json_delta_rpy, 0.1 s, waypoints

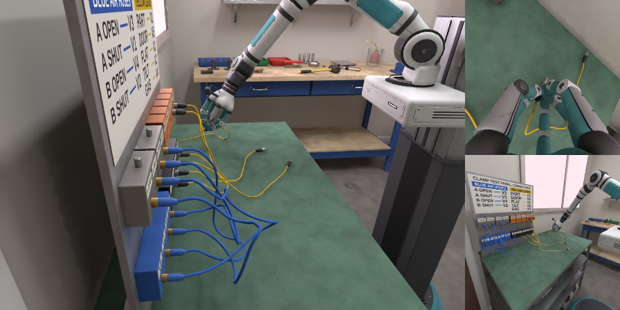R 740 -78 106, 52 20 -83, -5 -96 -27, 2, tips 0 -7 143, 9 -3 143, 4 6 143, -4 13 144, -11 -9 145. Base. Camera 638 1001 520, 1 -90 -45, -100 -1 1

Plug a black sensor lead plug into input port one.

{"arm": {"position": {"x": -91.3, "y": 54.2, "z": 16.6}, "rotation": {"roll": -5.2, "pitch": 4.0, "yaw": -3.9}, "grip": 0.09, "thumb": {"thumb_x": 0.0, "thumb_y": 16.1, "thumb_z": -12.0}, "index": {"index_x": -24.0, "index_y": 8.0, "index_z": -19.9}, "middle": {"middle_x": -15.0, "middle_y": -22.0, "middle_z": -22.0}, "ring": {"ring_x": 13.0, "ring_y": -26.0, "ring_z": -22.0}, "little": {"little_x": 28.0, "little_y": 15.9, "little_z": -24.1}}, "base": {"forward": 0.0, "left": -0.1, "turn_left": 0.0}}
